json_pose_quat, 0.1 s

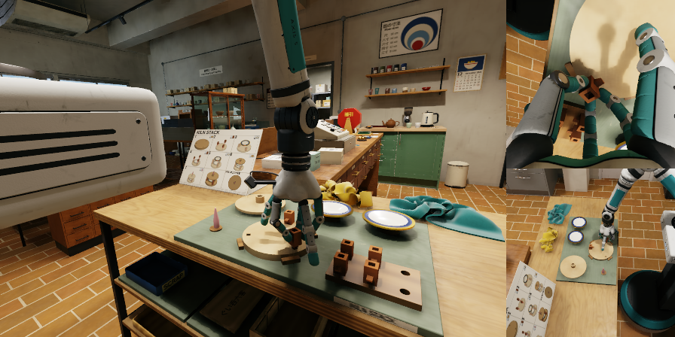R 482 -89 66, 0 0 -100, 86 -51 0, 20, tips 0 -19 146, 90 -29 145, 10 14 146, -11 14 146, -98 -32 141. Base. Camera 40 -279 325, 81 54 -22, 55 -84 -4
{"arm": {"position": [0.482, -0.089, 0.066], "rotation": [0.002, -0.869, -0.495, -0.001], "gripper": 0.020, "thumb": [0.000, -0.019, 0.146], "index": [0.090, -0.029, 0.145], "middle": [0.010, 0.014, 0.146], "ring": [-0.011, 0.014, 0.146], "little": [-0.098, -0.032, 0.141]}, "base": [0.000, 0.000, 0.000]}

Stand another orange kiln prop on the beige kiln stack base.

{"arm": {"position": [0.481, -0.089, 0.065], "gripper": 0.005, "thumb": [0.000, -0.003, 0.138], "index": [0.090, -0.030, 0.145], "middle": [0.008, 0.002, 0.140], "ring": [-0.007, 0.004, 0.140], "little": [-0.100, -0.032, 0.140]}}
